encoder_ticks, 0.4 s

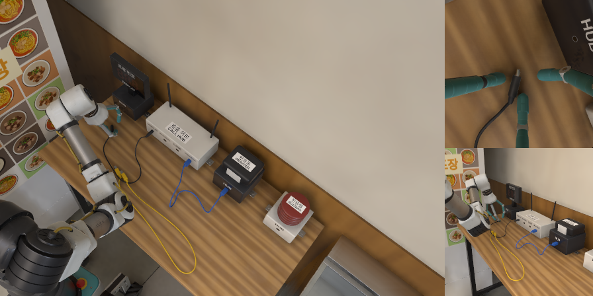R joints 38 -2 -58 94 12 -106 126, 573 96 15, 34 -4 -94, 38 -91 17, 38, tips 0 -26 198, 29 17 200, -10 12 200. Torso joints 366. Base. Camera -18 -569 1335, 48 18 -86, 49 -86 10
2479,2026,1387,3119,2185,838,3480,38,0,-26,198,29,17,200,-10,12,200,366,0,0,2048

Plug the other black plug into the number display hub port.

2503,2034,1401,3133,2246,817,3395,38,0,-27,203,29,17,200,-10,12,200,366,0,0,2048
